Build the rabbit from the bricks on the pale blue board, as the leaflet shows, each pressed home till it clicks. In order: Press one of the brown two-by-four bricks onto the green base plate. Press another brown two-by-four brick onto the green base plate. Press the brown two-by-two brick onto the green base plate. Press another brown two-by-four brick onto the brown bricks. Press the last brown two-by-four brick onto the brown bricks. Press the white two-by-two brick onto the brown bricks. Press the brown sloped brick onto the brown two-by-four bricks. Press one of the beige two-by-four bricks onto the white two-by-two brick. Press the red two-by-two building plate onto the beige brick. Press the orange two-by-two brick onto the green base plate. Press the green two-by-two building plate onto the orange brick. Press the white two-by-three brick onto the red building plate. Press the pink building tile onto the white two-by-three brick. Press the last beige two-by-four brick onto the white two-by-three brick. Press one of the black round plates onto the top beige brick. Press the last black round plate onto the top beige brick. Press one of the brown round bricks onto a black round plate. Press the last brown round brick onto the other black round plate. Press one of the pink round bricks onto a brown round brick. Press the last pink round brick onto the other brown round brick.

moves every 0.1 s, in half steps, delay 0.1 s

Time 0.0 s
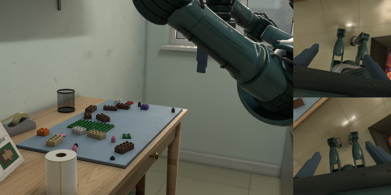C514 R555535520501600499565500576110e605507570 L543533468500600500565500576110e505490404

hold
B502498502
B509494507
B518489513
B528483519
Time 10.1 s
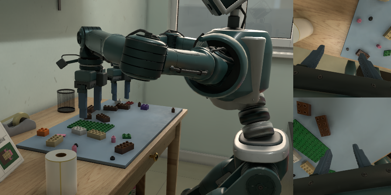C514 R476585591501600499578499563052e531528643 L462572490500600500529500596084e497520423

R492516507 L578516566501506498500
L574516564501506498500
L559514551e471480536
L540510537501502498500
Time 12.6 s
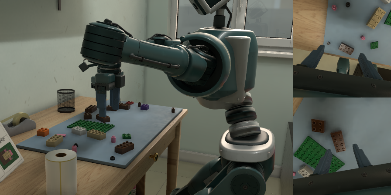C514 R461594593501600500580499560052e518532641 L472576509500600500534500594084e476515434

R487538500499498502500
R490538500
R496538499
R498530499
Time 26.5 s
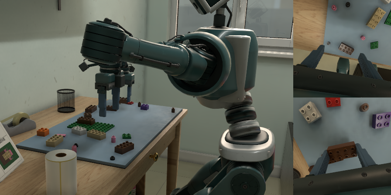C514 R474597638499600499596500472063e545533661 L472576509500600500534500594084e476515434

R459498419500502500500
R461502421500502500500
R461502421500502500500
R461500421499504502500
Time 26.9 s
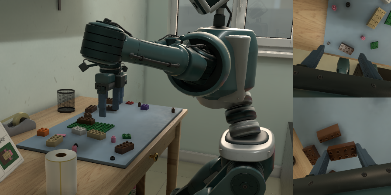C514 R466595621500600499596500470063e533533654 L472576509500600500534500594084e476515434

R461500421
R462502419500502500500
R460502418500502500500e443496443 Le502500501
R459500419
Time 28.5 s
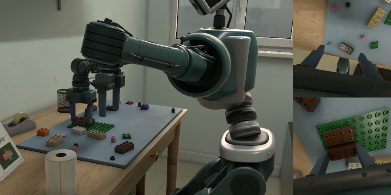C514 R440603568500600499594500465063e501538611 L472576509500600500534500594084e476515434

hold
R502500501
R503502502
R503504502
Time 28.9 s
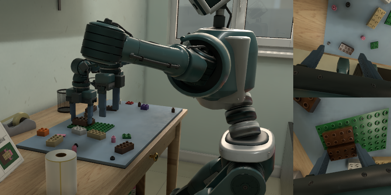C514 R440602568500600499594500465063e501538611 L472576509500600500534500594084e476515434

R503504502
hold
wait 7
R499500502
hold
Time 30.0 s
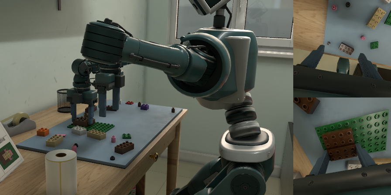C514 R441603569500600499594500465063e501538612 L472576509500600500534500594084e476515434

hold
R500504500
R500508500
R500510500
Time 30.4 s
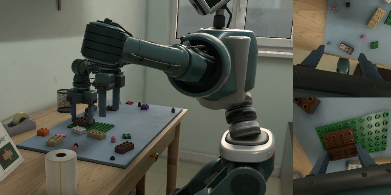C514 R441603569500600499594500465063e501539612 L472576509500600500534500594084e476515434

R500514500
R500520500
R500524500
R500528500
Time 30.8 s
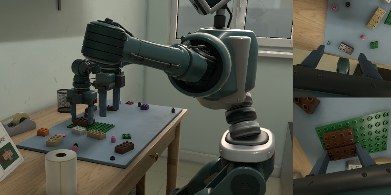C514 R441603569500600500594500465063e501539612 L472576509500600500534500594084e476515434

R502530501
R502532501
hold
hold
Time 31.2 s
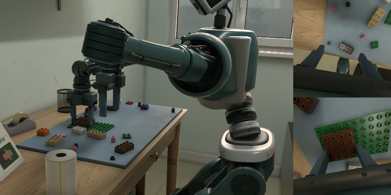C514 R441605569499600499594501465063e501540612 L472576509500600500534500594084e476515434

R502520501
R502512501
R502506501
R500500500
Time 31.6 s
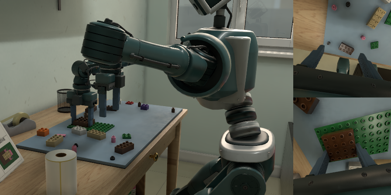C514 R441605569499600499594500465063e501540612 L472576509500600500534500594084e476515434

R500496500
R500492500
hold
hold
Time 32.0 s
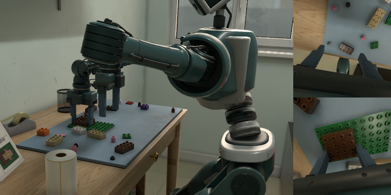C514 R441604569500600499594500465063e501539612 L472576509500600500534500594084e476515434

hold
R500502500
R500506500500500500514
hold
hold
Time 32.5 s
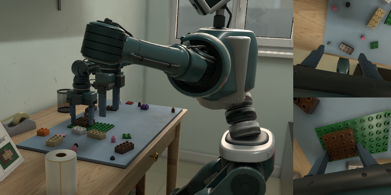C514 R441604569500600499594500465072e501539612 L472576509500600500534500594084e476515434

hold
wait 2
R500478500
R502456504500498500471
R500456523500488500500
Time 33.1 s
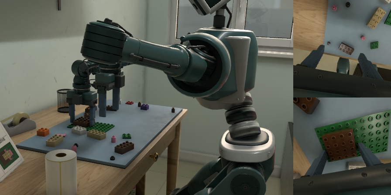C514 R441603569500600499594500465077e501538612 L472576509500600500534500594084e476515434

R501472541498478499500
R501488554500470500500
R503500558500466500500
R504504559500464500500
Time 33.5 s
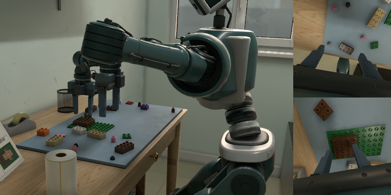C514 R441596576500600499598500479048e503535618 L472576509500600500534500594084e476515434

R503504561500464500500
R501504560500464500500
R502506555501464498500
R503516551501468498500
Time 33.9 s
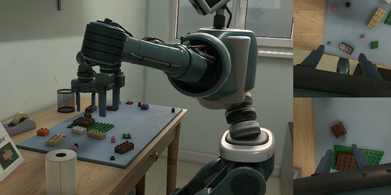C514 R441597589500600499600500506048e507535626 L472576509500600500534500594084e476515434

R502528545500474500500
R500538528500484500500
R500540510
R500526500
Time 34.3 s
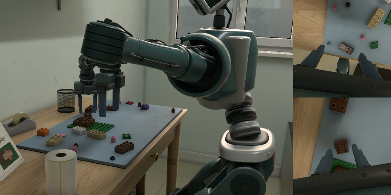C514 R442602598500600499597500525048e509538630 L472576509500600500534500594084e476515434

R498508499
hold
hold
R501500498500500500460
R501500498500500500460
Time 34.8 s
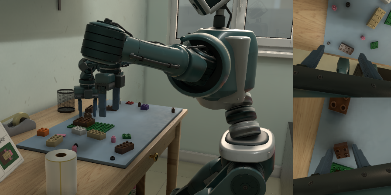C514 R442606598500600499597500525048e509539629 L472576509500600500534500594084e476515434

R500500500500500500460
R499500502500500500463
R500500500
hold
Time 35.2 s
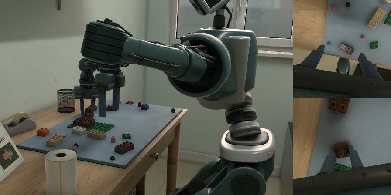C514 R442606598500600499597500525031e509539629 L472576509500600500534500594084e476515434

hold
hold
R500480503
R502460501
R505450491500492500500
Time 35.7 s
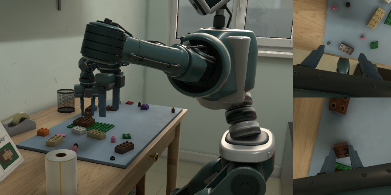C514 R442603599500600499597500525031e509539630 L472576509500600500534500594084e476515434

R508456481500484500500
R512472472500474500500
R515490468500468500500
R516500464500466500500
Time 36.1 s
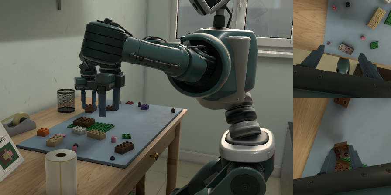C514 R444595594500600499592500539031e509534630 L472576509500600500534500594084e476515434

R515500461500466500500
R514500460498466499500
R514500460498466499500
R515500458500466500500
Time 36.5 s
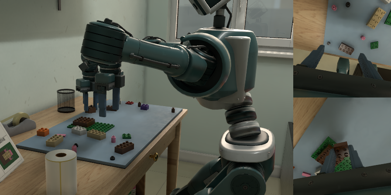C514 R447595586501600499579500561031e509534629 L472576509500600500534500594084e476515434

R514500460500466500500
R514500460500466500500
R514500460500466500500
R515500461500466500500
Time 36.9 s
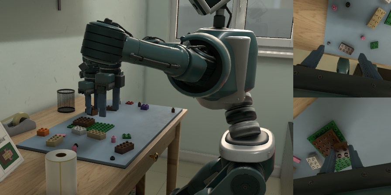C514 R450595578501600499564500577031e507534626 L472576509500600500534500594084e476515434

R516502464500466500500
R516510467500468500500
R514520470500472500500
R508528481500484500500
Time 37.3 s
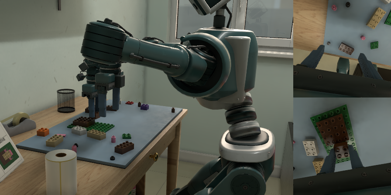C514 R453596570500600500542500591031e506535624 L472576509500600500534500594084e476515434

R502532494
R500522500
hold
hold
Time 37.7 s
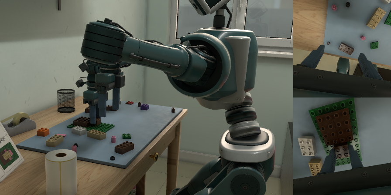C514 R454602568501600500536500593031e505538622 L472576509500600500534500594084e476515434

R500500500
hold
R499502502
R497504500500498500500
R497504500
hold
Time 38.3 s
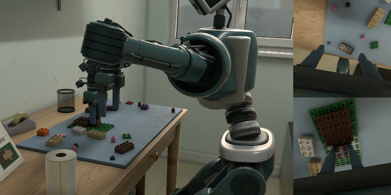C514 R454602568501600500535500594031e505538622 L472576509500600500534500594084e476515434

R497502500
R497504500
hold
hold
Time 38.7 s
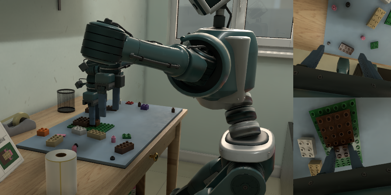C514 R454603568501600500535500594031e505538622 L472576509500600500534500594084e476515434

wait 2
R499502502
hold
R500504500
R500508500
R500512500
R500516500
R500520500
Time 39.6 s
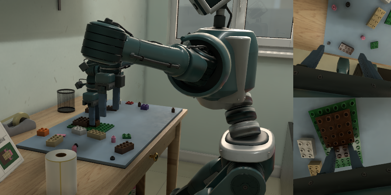C514 R453604568500600500535500594031e505539622 L472576509500600500534500594084e476515434

R500518500
R500524500
R500528500
R500532500
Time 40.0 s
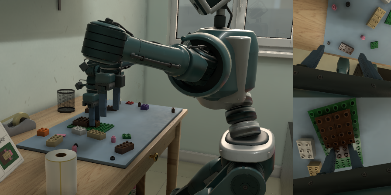C514 R453604568500600500535500594031e505539621 L472576509500600500534500594084e476515434

hold
hold
R500520500
R500512500
R501506498
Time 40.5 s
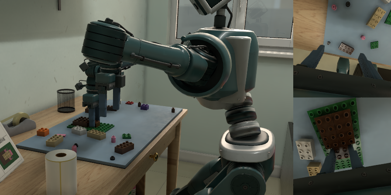C514 R453605568500600500535500594031e505539621 L472576509500600500534500594084e476515434

R501500498
R501498498
R501494498
hold
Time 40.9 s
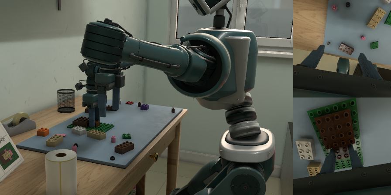C514 R453605568500600500535500594031e505539622 L472576509500600500534500594084e476515434

hold
hold
R500502500
R499504502500500500514
R499504502
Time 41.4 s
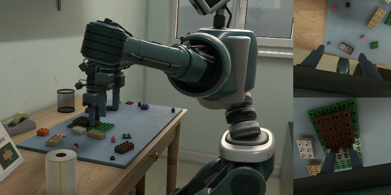C514 R453604568501600500535500594031e505539622 L472576509500600500534500594084e476515434

hold
hold
hold
hold
R501480498
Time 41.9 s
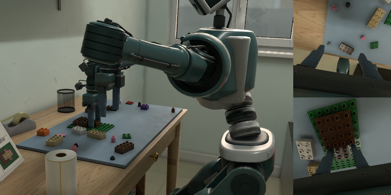C514 R453605568501600500535500594045e505539621 L472576509500600500534500594084e476515434

R501460506500500500537
R491458537500498500500
R484470569501496498500
R479486591500496500500
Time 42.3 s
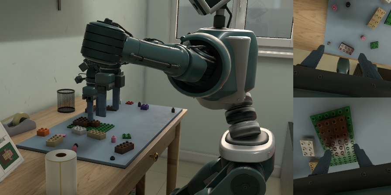C514 R453598571501600500534500594055e506536624 L472576509500600500534500594084e476515434

R480496596500494500500
R479502598500494500500
R478502595500494500500
R481504595500494500500
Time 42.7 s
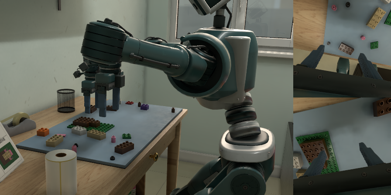C514 R448597594501600500530500595082e511535632 L472576509500600500534500594084e476515434

R484504594
R482504593500496500500
R482504590500494500500
R483516586501494498500
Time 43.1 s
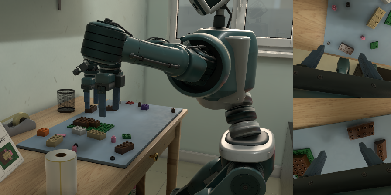C514 R444597614501600499526500596082e514536637 L472576509500600500534500594084e476515434

R485530577503496500500
R490540545502498501500
R494540513
R497526500
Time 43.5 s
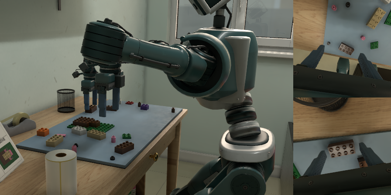C514 R441603627501600500524500597082e515539637 L472576509500600500534500594084e476515434

R498510499
hold
hold
R500500500500500500460
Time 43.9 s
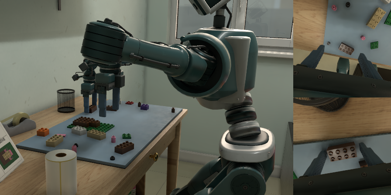C514 R441606627501600500524500597082e514540636 L472576509500600500534500594084e476515434

R500500500500500500460
R500500500500500500460
R500500500500500500460
R500500500500500500460
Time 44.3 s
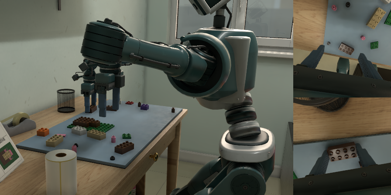C514 R441606627501600500524500597063e514540636 L472576509500600500534500594084e476515434

R500500500500500500490
R500500500500500500490
R500500500500500500490
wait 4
R500478500
R500458497
R501446480
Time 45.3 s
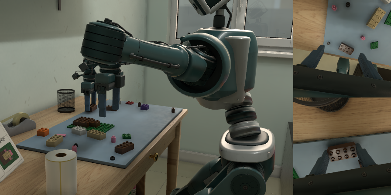C514 R441603627501600500524500597063e514540637 L472576509500600500534500594084e476515434

R499450459500502500500
R494466437500504500500
R494488421498506499500
R494500414500506500500
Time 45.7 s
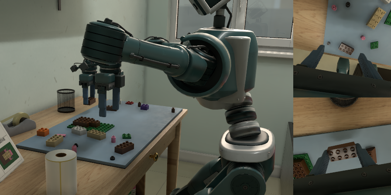C514 R440595619501600500525500597063e513535636 L472576509500600500534500594084e476515434

R496502415500504500500e478492467
R497500416500504500500 Le500502500
R497500416500506500500
R499500418500506500500
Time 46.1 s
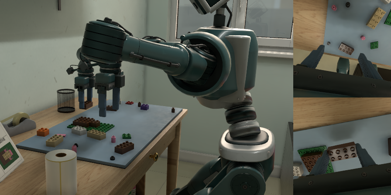C514 R439595598501600500530500596063e508534629 L472577509500600500534500594084e476514434

R499496418500504500500
R497500416498504499500
R495504419498506499500
R497512446
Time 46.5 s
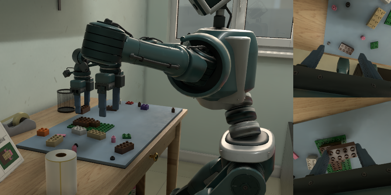C514 R439595580502600500533500594063e504535619 L472576509500600500534500594084e476515434

R498520473
R499516492499500502500
R500506497
hold
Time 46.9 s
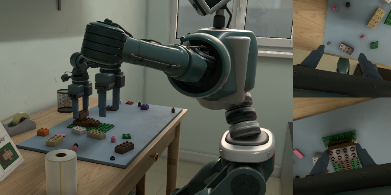C514 R439598574501600499534500594063e502536614 L472576509500600500534500594084e476515434

hold
R500502500
R498502499
R497502498
hold
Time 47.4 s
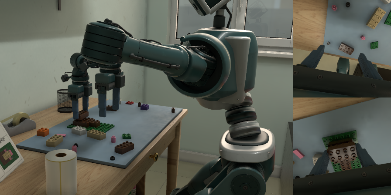C514 R438598574501600499534500594063e502537614 L472576509500600500534500594084e476515434

R498502499503502500500
R498502499
R498500499500500500500
hold
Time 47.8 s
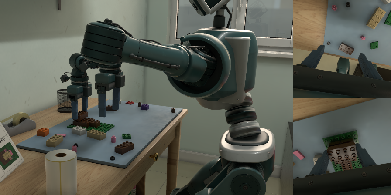C514 R438598574501600501535499594063e501537613 L472576509500600500534500594084e476515434

hold
hold
R500502500
R500504500
R498504499
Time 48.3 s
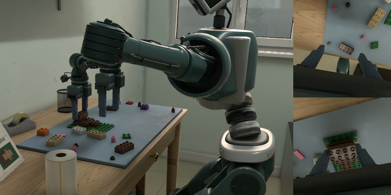C514 R438598574501600500535500594063e501537613 L472576509500600500534500594084e476515434

R498504499
R500506500
R499510502
R499514502
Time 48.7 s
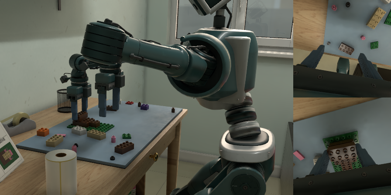C514 R438599574501600500535500594063e501537613 L472576509500600500534500594084e476515434

R499518502
R499524502
R499528502
R500534500
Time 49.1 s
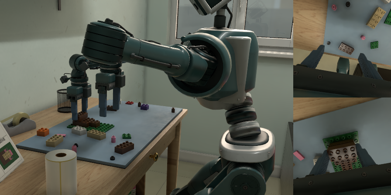C514 R438599574501600500535500594063e501537612 L472576509500600500534500594084e476515434

R500538500
hold
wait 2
R498524499
R498516499
